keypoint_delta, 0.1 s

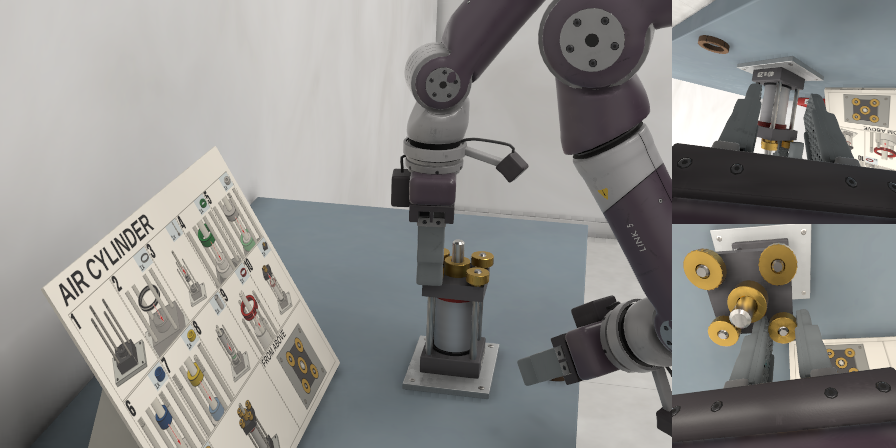R 112 494 1183, 0 100 1, -11 1 -99, 25. L 232 553 1062, -43 58 69, -85 0 -53, 42. Base. Camera 633, 0 35 94, 100 -1 0

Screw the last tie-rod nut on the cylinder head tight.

R500500499502500514498500484 L500500500500500499500500499 B500500500
